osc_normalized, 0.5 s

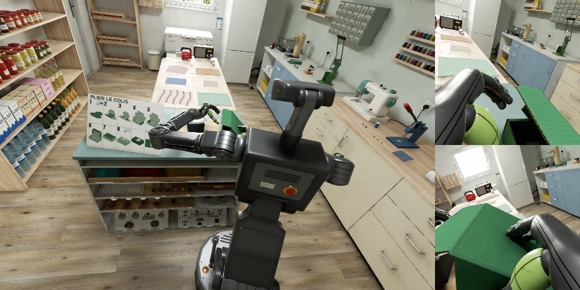R 468 186 975, 38 80 -46, 92 -28 28, 96, tips 16 -9 123, 21 97 127, 4 106 126, -13 107 122, -28 104 102. L 551 327 1025, 36 -76 -53, -93 -25 -28, 81, tips 14 24 116, 20 -72 124, 4 -71 125, -17 -142 101, -38 -122 87. Base. Camera -583 192 1701, 77 7 -63, 19 -97 12

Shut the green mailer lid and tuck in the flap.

[0.000, 0.000, 0.000, 0.000, 0.000, 0.000, -0.97, 0.000, 0.000, 0.000, 0.000, 0.027, -0.008, -0.001, 0.009, -0.001, 0.000, 0.000, 0.000, 0.000, 0.000, 0.000, -0.022, 0.000, 0.069, 0.072, -0.038, -0.070, -0.68, 0.017, -0.132, 0.057, 0.025, -0.120, 0.006, 0.008, -0.122, 0.002, 0.020, 0.371, 0.114, 0.051, 0.309, 0.106, 0.000, 0.000, 0.000]
